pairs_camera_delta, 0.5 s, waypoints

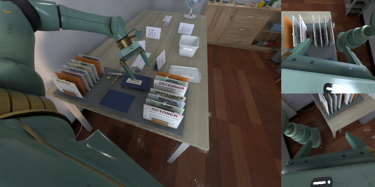R 452 164 315, -51 20 84, 60 -61 51, 110. L 1 -111 550, 51 79 33, -61 61 -51, 110. Base. Head 37 49. Camera 1418, 0 -65 -76

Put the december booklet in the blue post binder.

R: position x=-1 y=-1 z=+1 rotation rx=-0.1 ry=+0.0 rz=+0.0 | L: position x=-1 y=+0 z=+1 rotation rx=-0.1 ry=+0.1 rz=+0.0 | base forward=+49 left=+118 turn_left=+5.1
